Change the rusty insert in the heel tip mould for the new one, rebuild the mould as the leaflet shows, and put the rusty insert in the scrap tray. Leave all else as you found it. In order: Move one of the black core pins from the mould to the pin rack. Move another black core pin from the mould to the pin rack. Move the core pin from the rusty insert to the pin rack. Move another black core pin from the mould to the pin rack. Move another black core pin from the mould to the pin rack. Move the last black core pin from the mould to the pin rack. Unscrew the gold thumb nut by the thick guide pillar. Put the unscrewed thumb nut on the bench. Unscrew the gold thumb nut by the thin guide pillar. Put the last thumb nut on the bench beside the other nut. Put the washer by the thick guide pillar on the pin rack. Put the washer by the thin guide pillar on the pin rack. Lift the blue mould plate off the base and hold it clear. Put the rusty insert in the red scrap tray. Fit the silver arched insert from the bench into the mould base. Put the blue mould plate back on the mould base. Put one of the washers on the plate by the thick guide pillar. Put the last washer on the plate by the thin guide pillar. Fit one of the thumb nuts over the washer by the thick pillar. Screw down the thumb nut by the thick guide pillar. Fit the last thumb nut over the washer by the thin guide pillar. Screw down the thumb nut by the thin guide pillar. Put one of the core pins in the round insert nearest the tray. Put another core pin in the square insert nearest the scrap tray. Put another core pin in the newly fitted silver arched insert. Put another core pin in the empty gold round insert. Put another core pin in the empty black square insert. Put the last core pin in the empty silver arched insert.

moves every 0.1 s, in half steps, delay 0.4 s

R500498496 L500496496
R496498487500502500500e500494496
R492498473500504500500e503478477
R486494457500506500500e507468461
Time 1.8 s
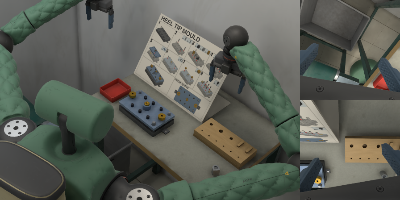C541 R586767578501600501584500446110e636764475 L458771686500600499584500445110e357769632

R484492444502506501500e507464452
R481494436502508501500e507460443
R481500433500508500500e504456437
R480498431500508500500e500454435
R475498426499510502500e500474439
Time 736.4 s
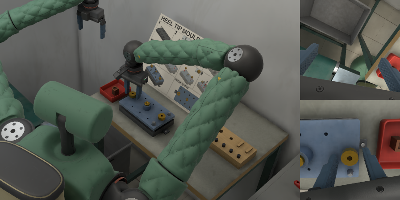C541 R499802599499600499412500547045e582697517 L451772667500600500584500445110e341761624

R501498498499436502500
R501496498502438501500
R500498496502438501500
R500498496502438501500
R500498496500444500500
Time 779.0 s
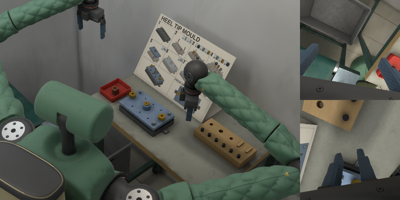C541 R555794562501600499491499400026e638767471 L451772667500600500584500445110e340761624

R525500491500462500500
R525502491500462500500
R524504492500462500500
R524504492500462500500
R521508491500462500500
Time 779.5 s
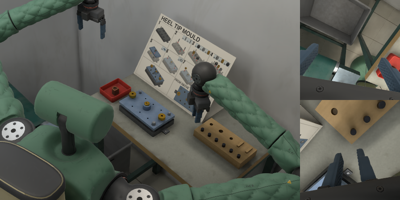C541 R561795561501600500524500403026e639769466 L451772667500600500584500445110e340761623

R516514490500462500500
R510518494501470498500
R505522496501480498500
R502524496500490500500
R501524498e500512500
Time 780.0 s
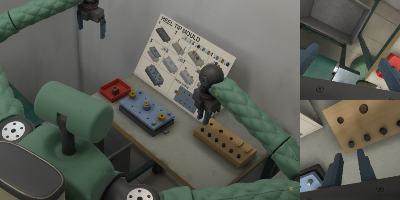C541 R568797559500600500559500419026e640773460 L451772667500600500584500445110e340761623

R501522498
R501518498
R501514498
R499512497
R499508497
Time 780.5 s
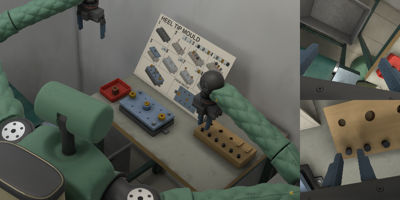C541 R569803558501600500569500427026e640776459 L451773667500600500584500445110e341763624

R499504497
hold
R499498497
hold
hold
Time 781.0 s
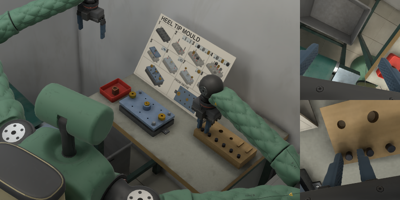C541 R569807558501600500569500427026e641777458 L451772667500600500584500445110e341762624

R501498498500500500474
hold
hold
hold
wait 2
R502492496e499494502 Le506492505
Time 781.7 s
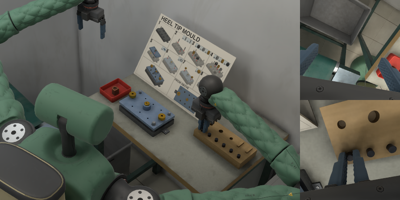C541 R568807558501600500569500427012e640777458 L451772667500600500584500445110e341762624

R500486496
R500474496
R499468497
R502448501
R496438503e496472521
R468444510e490448536
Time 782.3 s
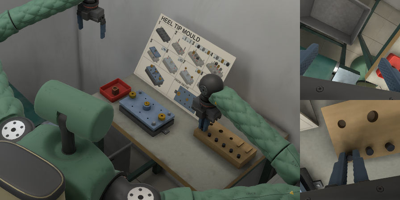C541 R568805558501600501569500427011e641775458 L451773667500600500584500445110e340761624

R438458519e486444558 Le511504506
R421480526
R416490531
R414502530e474492588
R416498531502500501500
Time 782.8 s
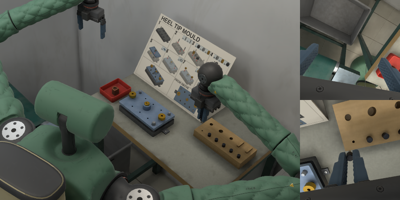C541 R562793561501600500569500427011e639765466 L451773667500600500584500445110e340762624

R417496529
R415496528
R416498531e462492586
R418498532
R418498532
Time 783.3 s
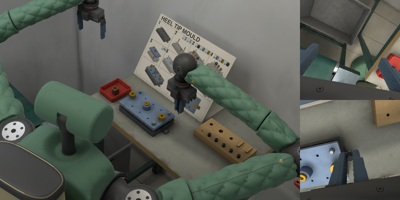C541 R542792569501600500569500427011e633761483 L451772667500600500584500445110e340761624

R415498533
R411496532e445490584
R414498532
R424504526502500501500
R441514519
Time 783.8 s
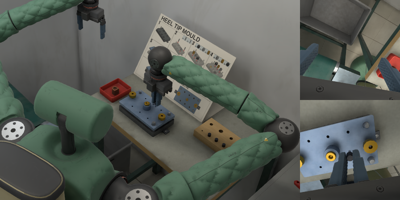C541 R519792578501600500569500427011e623758506 L451772667500600500584500445110e340761624

R466524509
R486528502
R495522497
R497512496
R500504496
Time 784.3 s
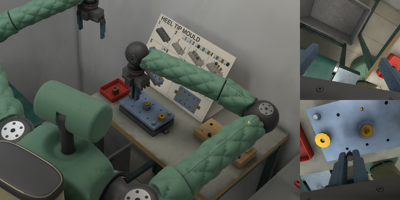C541 R499795586501600501569500427011e609756526 L451772667500600500584500445110e341761624

hold
hold
hold
hold
R499498497
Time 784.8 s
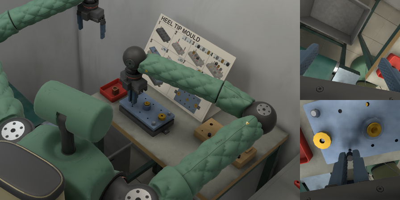C541 R499799586501600501569500427011e609758526 L451772667500600500584500445110e340761624

hold
R499500497
R500502496
R500504496
R501504498
R501506498
R501506498
R499506497
R499506497
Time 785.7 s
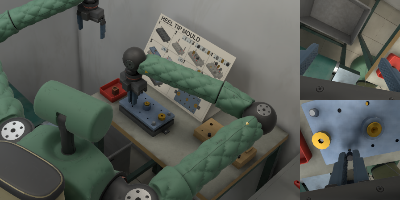C541 R499800586501600501569500427011e609759527 L451772667500600500584500445110e341761624

R499506497
R499506497
R501506498
R501506498
hold
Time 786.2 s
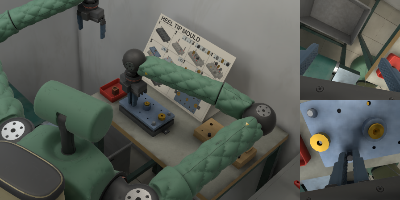C541 R499802586501600501569500427011e609761527 L451772667500600500584500445110e341761624

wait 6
R499498497500500500514
hold
hold
hold
hold
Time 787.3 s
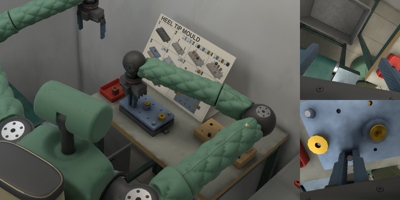C541 R499804586501600501569500427011e609761527 L451772667500600500584500445110e341761624

hold
R501490498
R501482498
R502466496
R509456491
R533456481
R557466469
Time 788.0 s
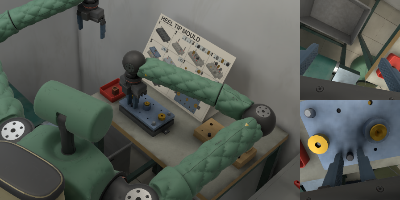C541 R498803586501600501569500427025e609761527 L451772667500600500584500445110e341761624

R575478465
R581488466
R583494467e550514427
R582498464500500500500
R583498462
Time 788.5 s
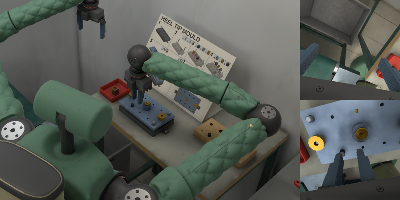C541 R505795583501600501569500427025e613758521 L451772667500600500584500445110e341761624

R587496459
R585500459e542516416
R588502458
R587500459
R588498460
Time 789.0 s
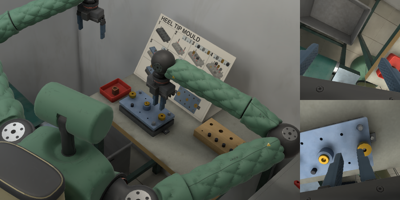C541 R527793574500600501569501427025e627761500 L451772667500600500584500445110e341762624

R589496459e527514410
R588500456
R588504458
R586508461
R568524470
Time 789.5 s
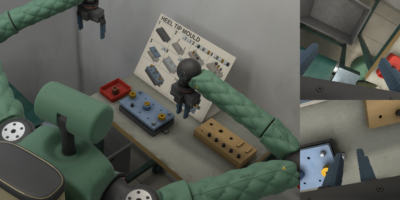C541 R550794563500600501569501427025e636765475 L451772667500600500584500445110e340761624

R549542476e506524449
R522550484
R506546492
R499534497
R501518498
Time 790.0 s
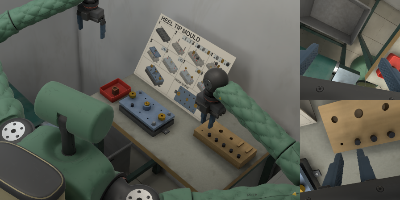C541 R572797553500600501569501427025e641769452 L451772667500600500584500445110e340761624

R501506498
hold
hold
hold
R498496499
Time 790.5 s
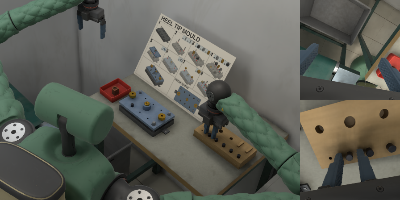C541 R575807552501600501569500427025e642774447 L451772667500600500584500445110e341762624

R500494500
R500494500
hold
R499498497500500500474
hold
hold
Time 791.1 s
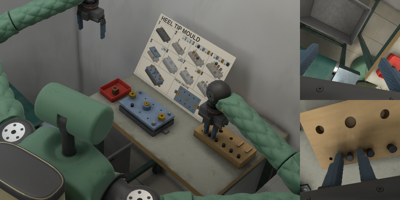C541 R575807552501600501569500427025e642774447 L451772667500600500584500445110e341762624

hold
hold
hold
R501492498e500494504 Le507494504
R501484498
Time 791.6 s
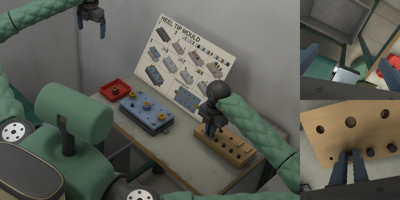C541 R574807552501600501569500427011e641774447 L451772667500600500584500445110e341762624

R498470499
R498460499
R499446497
R494442499
R472448519
R447462540e489476582
R431482554
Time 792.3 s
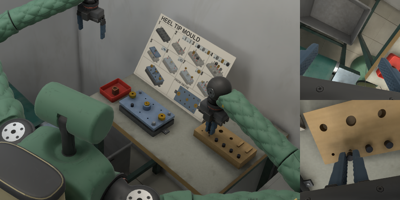C541 R574801552501600501569500427011e641770448 L451772667500600500584500445110e340761623

R422490559
R422498554
R425498549e475492595
R424496551 Le508502506
R424494551
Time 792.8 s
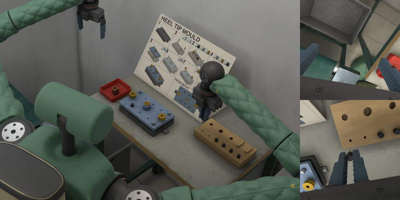C541 R563791562501600501569500427011e638764468 L451772667500600500584500445110e340761623

R420498553
R422498554
R423498552e453492590
R424500551
R424500551
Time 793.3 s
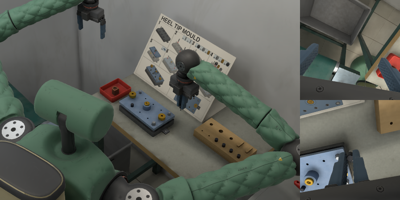C541 R544791575501600501569500427011e632761488 L451773667500600500584500445110e340761624

R423502552
R432508548
R445516537
R467522519
R484526510
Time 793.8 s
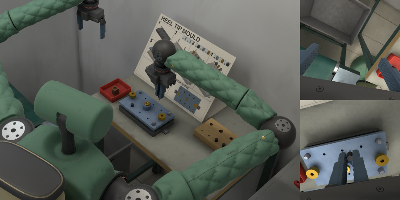C541 R521792591501600501569500427011e617758516 L451772667500600500584500445110e340761624

R497520501e496512507
R501512498
R501504498
R501500498
hold
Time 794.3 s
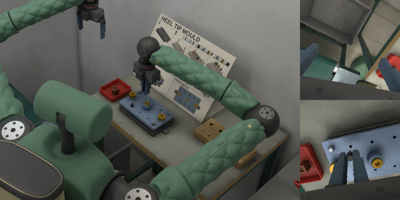C541 R511798599501600501569500427011e611760524 L451772667500600500584500445110e341761624

hold
R505498496
R509498496
hold
R502498496
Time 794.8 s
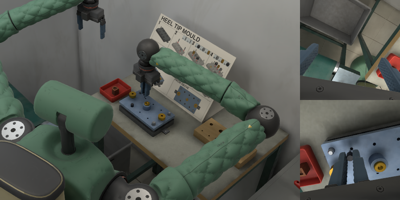C541 R511799599501600501569500427011e611761524 L451772667500600500584500445110e340761624

hold
hold
hold
hold
R501498498
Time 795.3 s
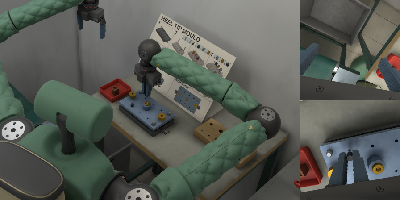C541 R512799599501600501569500427011e612761523 L451772667500600500584500445110e341761624

hold
R499500497
R499502497
R501506498
R501506498
R502506496
R502506496
R504508497
R503508499
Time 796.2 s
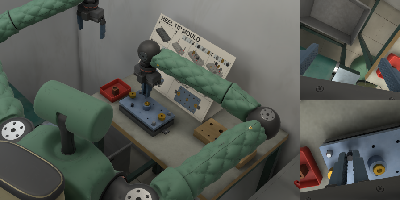C541 R512800599501600501569500427011e612762523 L451772667500600500584500445110e341761624

R503508499
R503506499
R501496498
hold
hold
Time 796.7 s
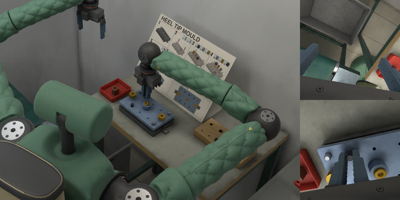C541 R512803599500600501569500427011e612763523 L451772667500600500584500445110e341761624

hold
hold
hold
R503496499501500498515
hold
hold
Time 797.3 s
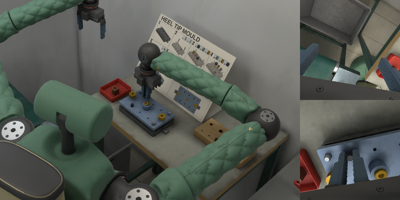C541 R512803599500600501569500427011e612763523 L451772667500600500584500445110e341761624

hold
R500498496
hold
hold
hold
R499490497
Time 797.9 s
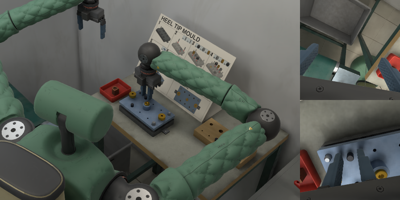C541 R513803599501600501569500427026e612763523 L451772667500600500584500445110e341761624

R500480496
R504466493
R512458486
R534460470
R557470455
R572486445
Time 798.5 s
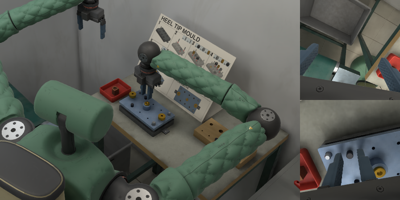C541 R513800598501600501569500427026e612761523 L451772667500600500584500445110e341761624

R576494441
R575498438e549512419
R574498437
R574500440
R579500440
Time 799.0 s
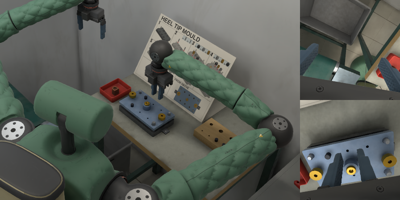C541 R527794587501600501569500427026e622761507 L451772667500600500584500445110e341761624

R578500441499500502500e537516411
R576498445
R576498441
R575500438
R572498440
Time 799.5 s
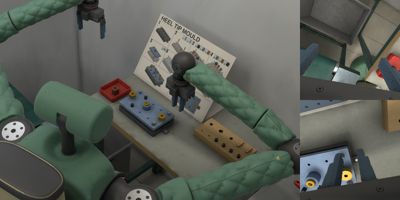C541 R547794572500600501569501427026e634764483 L451772667500600500584500445110e340761624

R573498443e515510411
R573498443
R571500442
R561516448
R548540460
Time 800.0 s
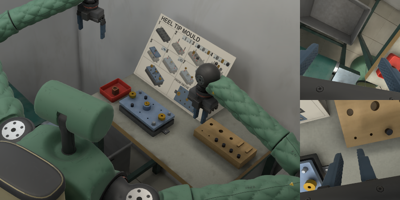C541 R565795558500600501569501427026e640767462 L451772667500600500584500445110e340761624

R527550478e501520467
R507546495
R497532501
R498522499
R501506498
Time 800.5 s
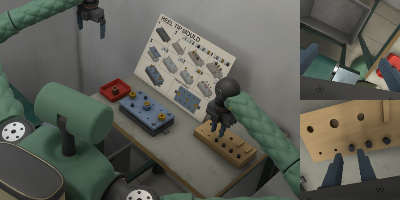C541 R581800545500600501569501427026e642771439 L451772667500600500584500445110e340762624

hold
hold
hold
hold
hold
